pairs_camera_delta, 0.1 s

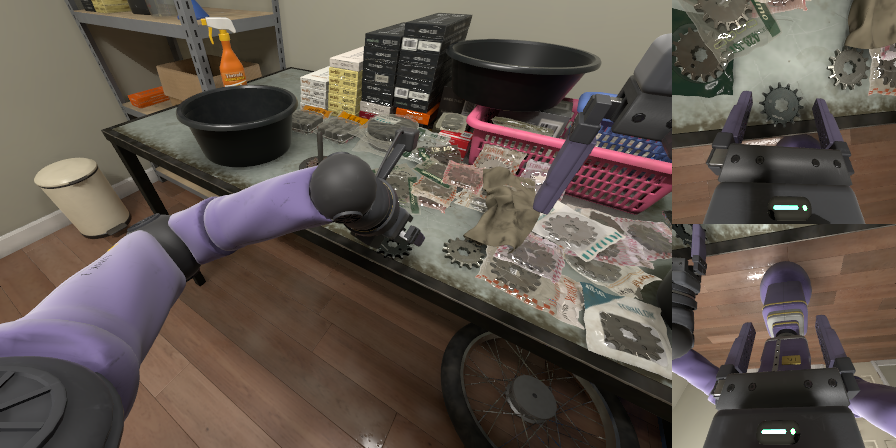R 184 -7 177, 0 73 68, 83 37 -41, 68. L 90 4 414, 47 21 86, 72 47 -51, 68. Camera 329, 0 -73 -68

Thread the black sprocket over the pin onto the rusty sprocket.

R: position x=+0 y=+0 z=+0 rotation rx=+0.1 ry=+0.0 rz=+0.0 | L: position x=+0 y=-1 z=+0
